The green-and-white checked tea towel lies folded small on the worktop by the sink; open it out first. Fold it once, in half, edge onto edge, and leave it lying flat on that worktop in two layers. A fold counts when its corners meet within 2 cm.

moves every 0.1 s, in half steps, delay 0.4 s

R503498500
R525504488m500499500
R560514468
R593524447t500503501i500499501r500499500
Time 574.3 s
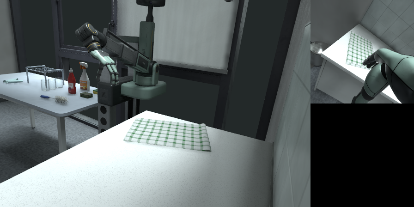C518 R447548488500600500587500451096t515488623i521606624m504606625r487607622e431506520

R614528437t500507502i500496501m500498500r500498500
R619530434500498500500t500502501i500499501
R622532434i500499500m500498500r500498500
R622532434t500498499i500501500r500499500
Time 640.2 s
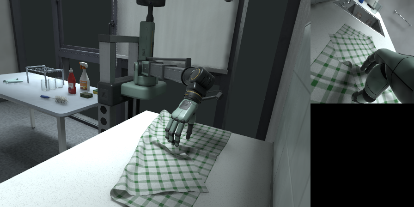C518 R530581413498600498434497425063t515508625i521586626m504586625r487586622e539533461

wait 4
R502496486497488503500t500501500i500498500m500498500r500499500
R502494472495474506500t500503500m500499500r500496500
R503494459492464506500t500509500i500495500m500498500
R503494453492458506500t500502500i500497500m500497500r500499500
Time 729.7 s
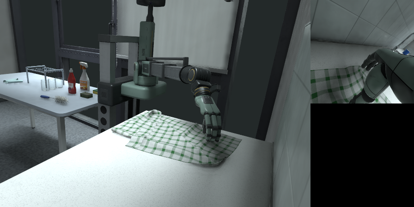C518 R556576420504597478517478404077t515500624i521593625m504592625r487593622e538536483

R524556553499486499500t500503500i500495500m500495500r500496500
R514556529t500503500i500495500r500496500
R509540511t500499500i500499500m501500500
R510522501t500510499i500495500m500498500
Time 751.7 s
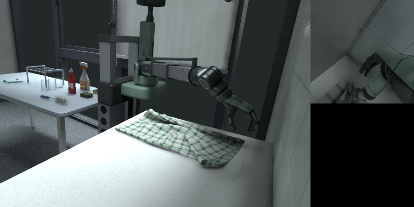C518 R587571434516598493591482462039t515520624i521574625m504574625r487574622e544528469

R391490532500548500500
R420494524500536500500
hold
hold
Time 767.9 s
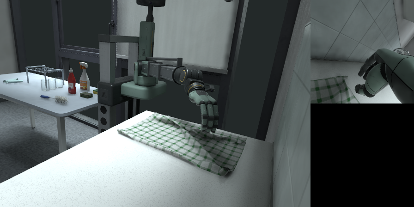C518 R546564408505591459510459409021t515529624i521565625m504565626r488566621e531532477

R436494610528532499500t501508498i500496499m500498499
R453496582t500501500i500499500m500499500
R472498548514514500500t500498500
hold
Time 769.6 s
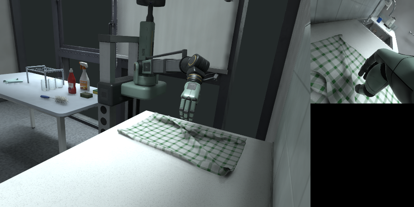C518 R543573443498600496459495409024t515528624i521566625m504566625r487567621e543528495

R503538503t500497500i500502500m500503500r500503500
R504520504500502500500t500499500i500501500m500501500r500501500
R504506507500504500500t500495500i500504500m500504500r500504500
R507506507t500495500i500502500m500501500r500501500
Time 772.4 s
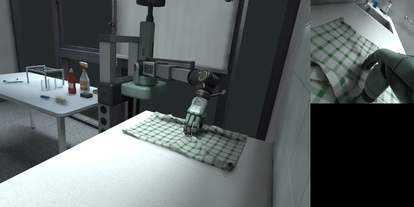C518 R551588451499600499448499415092t515493624i521599625m504601625r487596622e552540500

R507506507t501492497i500505499m500507500r500506500
R506504505
R504504504m500503500
R503502503t501499499m500501500
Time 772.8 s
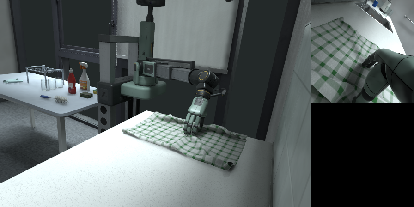C518 R551588452499600499447499415096t515487623i521603625m504608625r487603622e553540501

R501492501t501501500m500498500
R501476501t500503501m500496501
R499444504t501503501m500495501
R502420504t499511504i500494502m500494501r500499500
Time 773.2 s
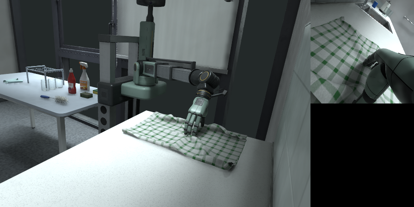C518 R552589453499600498447498415096t516482621i521606624m504613624r487606622e554541502

R524424486500494500500t499510503i500492501m500492500r500495500
R554446460499486501500t499510502i500492501m500492500r500494500
R577468438499480501500t500508501i500493500m500492500r500492500
R589480425497478503500t500505500m500491500r500491500
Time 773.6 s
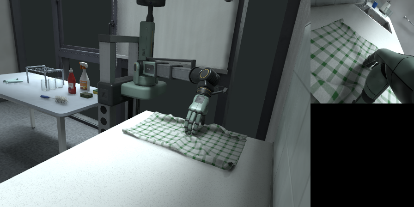C518 R552583453499600499447499415096t516487622i521605625m504607625r487606622e554535502

R592482422496476502500t500506500i500494500m500490500r500490500
R595484422496476502500t500508500i500492500m500489500r500490500
R594484423496476502500t500510500i500490500m500489500r500490500
R589486425497478500500t500510500i500489500m500489500r500489500
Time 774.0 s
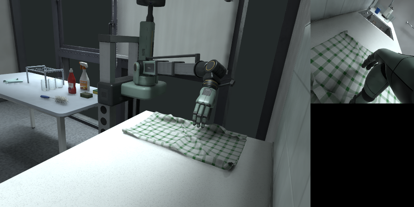C518 R561576446498600498454498411081t515499625i521594626m504596625r487596622e560529496

R566490447497484500500t500509500i500489500m500490500r500489500
R539494468t500509500i500496500m500495500r500495500
Rt500502500i500496500m500496500r500497500
R506498497499498499500t500502500
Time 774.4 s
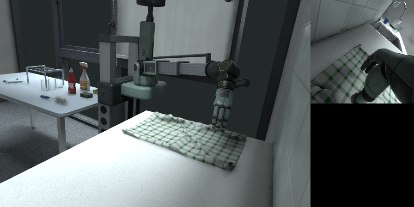C518 R577573433498600496467496406055t515511625i521581626m504580625r487581622e571528485

Rt500503499i500496499
Rt500512498i500493499m500497499
R493498499t500501500i501500500m500499500r500499500
R459498494497498500500t500498500i500502500
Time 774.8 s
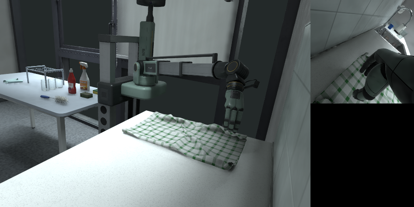C518 R580573430498600495470495405045t515516625i521576626m504575625r487577622e575527482

R419498490496494502500t500497500i500502500r500498500
R386498487493492502500t500499500
R371500486492490503500t500501500m500499500
R365500486489490503500t500504500i500499500
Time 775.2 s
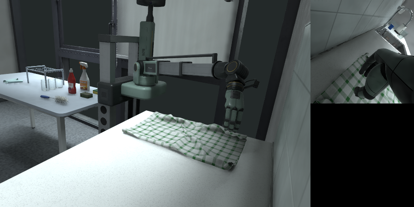C518 R579573430498600495470495405038t515520624i521573625m504574625r487576622e573527482

R364502485489490503500t500501500m500499500r500499500
R362502486489490503500t500503500i500499500m500499500
R362504486487488502500t500508498i500495499m500497499r500498500
R362506486487488502500t499500500i500499500m500499500
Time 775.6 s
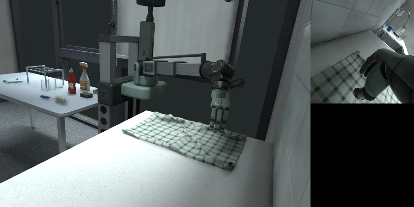C518 R561573428497600491475491404038t515521624i521573625m504573625r487574622e556529482

R364508488486486503500t500504500i500498500m500498500r500498500
R365514489483486503500t500497501i500501501m500500501
R369524490483484503500t500501500i500499500m500499500r500499500
R391542494485486502500t500498500r500499500
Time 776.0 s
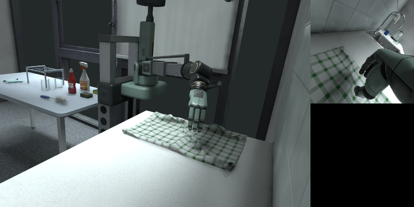C518 R540574425497599485481484403029t515526623i521570625m504571625r487572622e536531484

R418556494487488502500i500499500
R452564499492492500500
R474560498
R481542494
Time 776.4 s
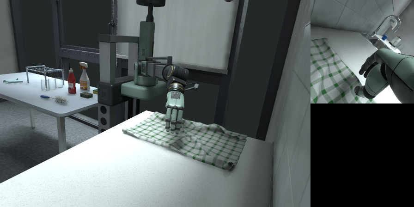C518 R520577423497597476489476404030t515525624i521570625m504570625r487571622e516537486

R480522487
R474508478
R468504476t500499501
R464504472t499499501
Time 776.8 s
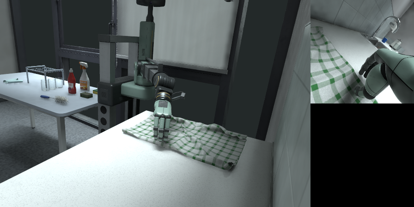C518 R513587422498596473492473404031t515524624i521570625m504570625r487570622e509546487

R462502470
R465504470t498497501
R469498474t498496501i500501500r500501500
R481474482501502501500
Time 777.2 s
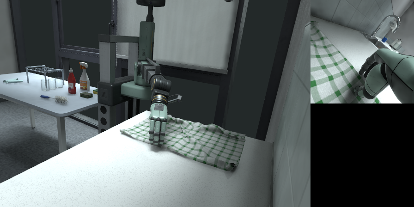C518 R509587419498596473492473404030t516525624i521570625m504570625r487570622e506547484

R497448492504504501500t498495500i500502500m500501500r500501500
R530424503508510500500t498496500m500502500r500501500
R564418513511514500500t500500499m500501500
R597434522513514498500t501500499i500502500m500502500r500502500
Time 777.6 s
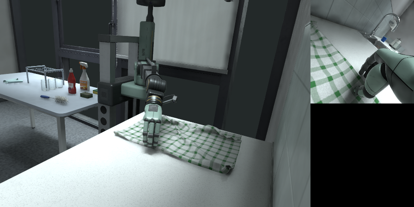C518 R504586415498596473492473404032t516523625i521570625m504570625r487571622e501546480

R618452526511514500500t501500500
R630468531511512500500m500502500r500502500
R635478531510512498500t500498500i500502500m500502500r500502500
R638484531510512498500
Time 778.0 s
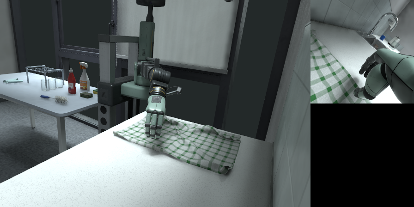C518 R511575416497597478487478403036t515521624i521572625m504572625r487572622e509535479

R638488531510512498500
R638490531510512498500t500499500i500501500m500501500r500501500
R638494531510512498500t500498500i500501500m500502500r500502500
R638498531510512498500i500501500
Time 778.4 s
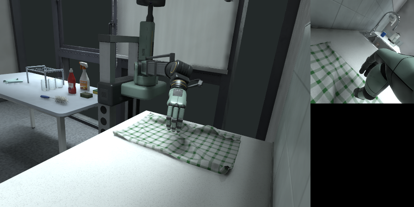C518 R530571421497599484480483403041t515519624i521574625m504575625r487575622e528529481

R638504531511512497500i500502500
R638508531511512497500m500501500r500501500
R635512531511512497500t500499500m500501500r500501500
R633516531510512495500r500501500
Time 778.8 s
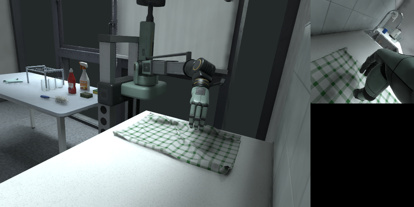C518 R551570426497599489474488404044t515518624i521576625m504576625r487577622e548527482

R623518527508512497500
R590514521
R551508512504506498500
hold
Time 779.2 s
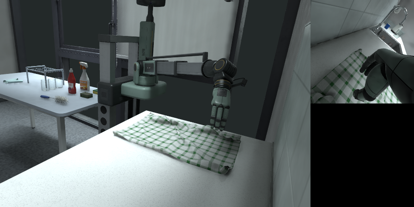C518 R572572431498600495467494406046t515517624i521577625m504577625r487578622e568527483

hold
R503498500
hold
hold
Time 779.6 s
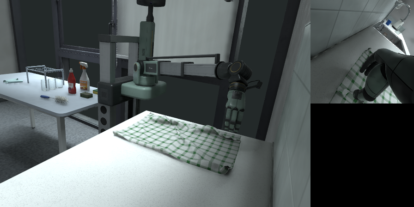C518 R583574433499600497463497407046t515517624i521577625m504577625r487578622e578528483

hold
hold
R499498499
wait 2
R510522510500510500500i500499500m500499500r500499500
R522546518500518500500
R523566519500518500500
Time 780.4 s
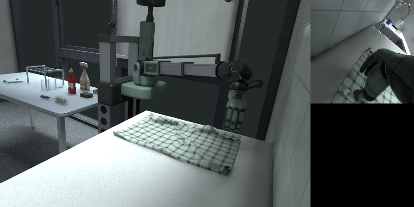C518 R584574433499600498463497407046t515517624i521577625m504577625r487578622e579527483

R516568512
R506558505
R501546501
R501530501
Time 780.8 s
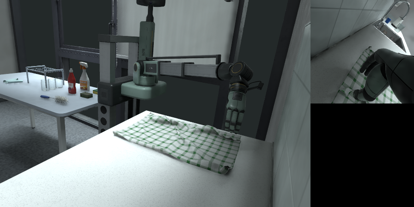C518 R585578435499600498459498409045t515516624i521576625m504577625r487577622e582532484

R500516500
hold
Rt500502500i500499500m500498500r500498500
Rm500499500r500496500
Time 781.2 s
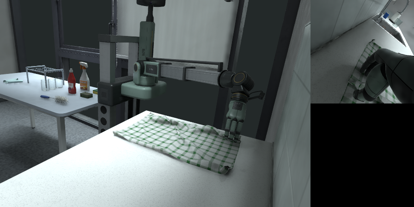C518 R586587436499600498455498411045t515516624i521576625m504577625r487577622e583539485

Rt501509499i500495499m500498499r500494500
Rt501516498i500491499m500496499
Rt501517497i500490499m500495499r500497500
Rt501513497i500492499m500495499r500497500
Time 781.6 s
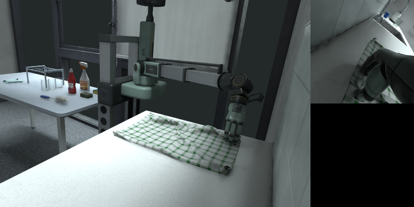C518 R586588436499600498455497411044t515517624i521576625m504575625r487575622e583540485

Rt501509498i500493499m500494500r500495500
Ri500494499m500495500r500495500
Rt500504499i500495499m500495500r500495500
Rt500504499i500495499m500496499r500496500
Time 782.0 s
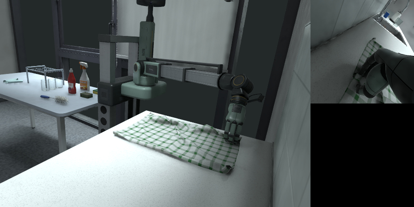C518 R586588436499600498455497411019t516535621i521566624m504570624r487570622e583540485

R500498497t500504499m500496499r500496500
Rt500505499i500496500m500497500
Ri500496500m500497500r500498500
Rt500505499r500498500
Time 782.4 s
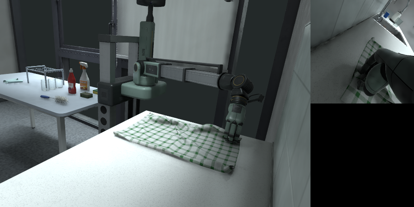C518 R586588436499600498455497411009t517539621i521561623m504564624r487563622e583540485

Rt500506499i499495499m500497500r500497500
Rt500507498m500497500
R499500499i500494499r500497500
Rt500508497i500493498m500497499
Rm500497499
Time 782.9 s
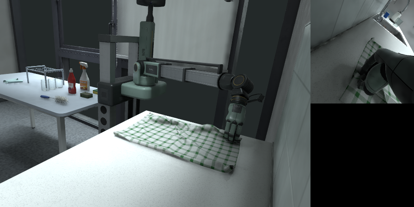C518 R586588435499600498455497411005t516540621i521559624m504561624r487560622e583540484

Rm500497499r500498500
Ri500493498m500497499
R500494500t500509497
R500484500
R501472499m500497499
R501462499t500510497i499493498r500499499
R500456500
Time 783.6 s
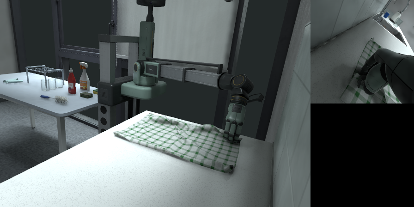C518 R586588435499600498455497411003t516540622i521558625m504559624r487556622e583540484

R501456501m500497499r500499500
R501468501t501511496i500491497m501496499r500498500
R501480501
hold
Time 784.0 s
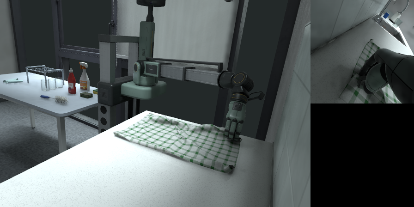C518 R586584435499600498455498411002t516541622i521558625m504558624r487555622e583536484

hold
hold
R500498500
hold
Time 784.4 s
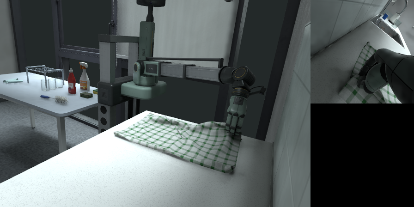C518 R586580435499600498455498411002t516540623i521558625m505557624r487554622e583532484

R501506501
R503522503
R504536504
R504542504
R502540504
R500534503
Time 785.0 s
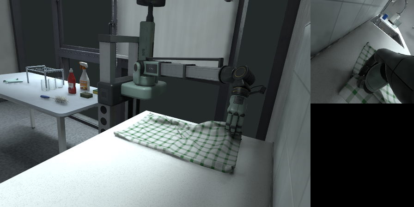C518 R586580435499600498455498411002t517540623i521558625m505557624r487554622e583533484

R500524500
R500514500t500511496
R500508500t500509496i499492497m500497499
Rt499503499i500496499m500499500r500502500
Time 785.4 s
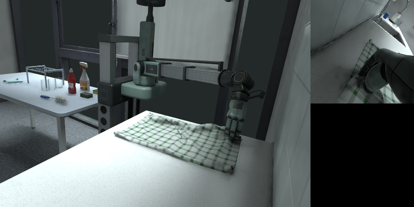C518 R586586436499600498455498411002t517540623i521558625m505557624r487554622e583539485

Rt499495501i500502500m499503501r500507500
Rt499491502i500505501m499506501r501509500
Rt499490502i500506501m500506501
Ri500507501m500503500r500504500
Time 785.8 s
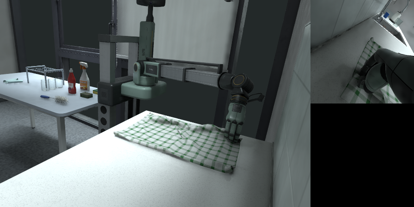C518 R586588436499600497455497411002t516540622i521558625m505557624r487554622e583540485

Rm500501500
Ri500505500
Rt500496500i500506500m500502500r500502500
Rt499494500i501507500m500503500r500503500
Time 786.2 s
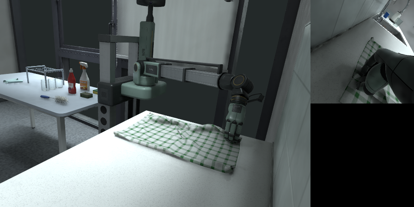C518 R586588436499600497455497411015t515532624i521560625m504563625r488563622e583540485

Rr500502500
Rt500495500i500504501
Rt500493500i500505501m500503500r500503500
hold
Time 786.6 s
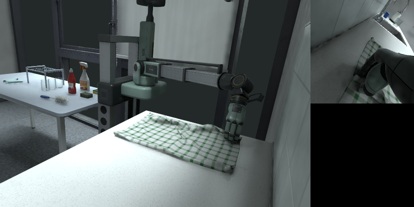C518 R586588436499600497455497411020t515530624i521566625m504564625r487565622e583540485

R500502500t500492500i500507500m500505500r500505500
hold
Rt500493500i500507500m500504500r500504500
Rt500494500i500506500m500504500r500504500
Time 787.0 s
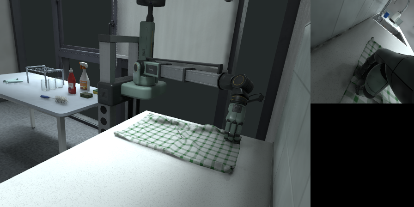C518 R586588436499600497455497411031t515523624i521570625m504568625r487568622e583540485

Rt500492500i500508500m500505500r500505500
Rm500504500r500504500
Rt500492500i500507500m500505500r500504500
Rt500493500m500504500r500504500
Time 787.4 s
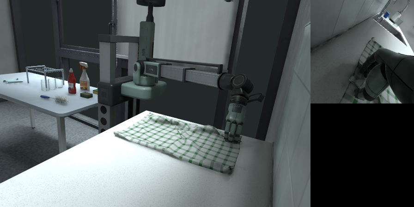C518 R586588436499600497455497411041t515518624i521576625m504572625r487573622e583540485

Rt501493500i500505500m500505500r500505500
Rt501493500i500505500m500504500r500504500
Rt501495501i500503501
Rm500502500
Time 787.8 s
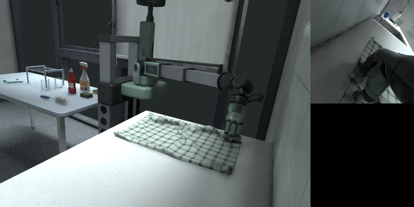C518 R586588436499600498455497411054t515512624i521583625m504578625r487578622e583540485

R501496501t500505501i500497500m500499500r500498500
R501484501t500514500i500492500m500496500r500496500
R503464500t500520498i500489499m500494499
R501442499t501518497i500490499m500495499r500497500
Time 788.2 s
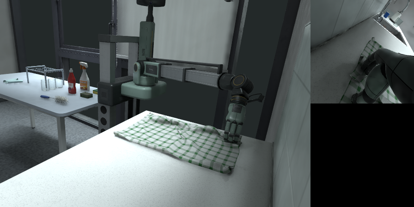C518 R586588436499600498455498411064t516506624i521588626m504582625r487583622e583540485

R500436500t499492500i500503500m500504500r500504500
R500454500t499486501m500506501
hold
R500490500
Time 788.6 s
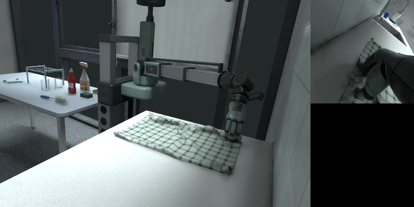C518 R587584436499600498455498411037t516525623i521577625m504577624r487579622e583536485

hold
hold
hold
R496502496t500504500i500497500m500497500r500497500
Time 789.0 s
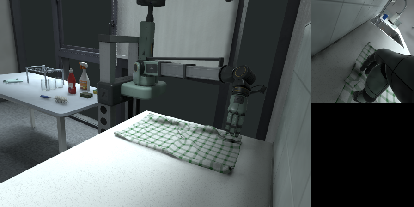C518 R586579436499600498455498411056t515512624i521583625m504583625r487583622e583532484

R490504490t500506500i500495500m500495500r500495500
R484506488503500500500i500495500m500495500r500495500
R483510486t500504500i500495500m500495500r500495500
R487524491t501500500i500499500m500499500r500496500
R493540493t500505500i500497500m500499500
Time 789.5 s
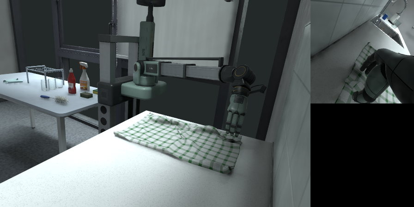C518 R586579435499600498455498411051t515514624i521580625m504580625r487580622e583532484

R497548497t500500501i500498500m500499500
R500544500t500503500i500496500m500496500r500498500
R500530503t500501500i500499500m500499500r500497500
R503514506t500507499i500496500m500498500r500494500
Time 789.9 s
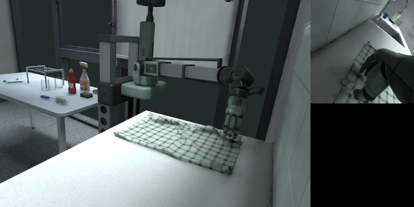C518 R584582434499600499455499411044t515518624i521576625m504577625r487575622e581534482

R504506507t500502500i500497500m500497500r500497500
R504502507t500504500i500495500m500495500r500496500
R504500507t500503500i500495500m500495500r500496500
R504498507t500504500i500495500m500495500r500495500
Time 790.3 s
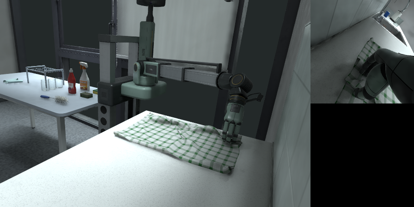C518 R584588434499600499455499411037t515521624i521573625m504574625r487572622e581539482

R503498508t500504500i500494500m500495500r500495500
R503500508t500504500i500494500m500495500r500495500
R503500508t500504500i500494500m500495500r500496500
R504500507t500504500i500495500m500495500r500495500
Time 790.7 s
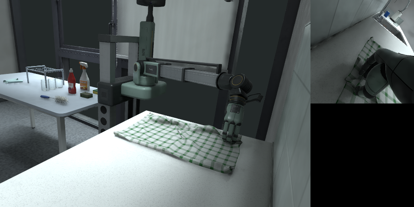C518 R584588435499600499455499411027t515526624i521567626m504568625r487566622e581539483

R504500507t500504500i500495499m500495500r500496500
R504500507t500505500i500494499m500495500r500495500
R504500507t500505500i500493500m500495500r500494500
R504500507t500505500i500494500m500495500r500494500
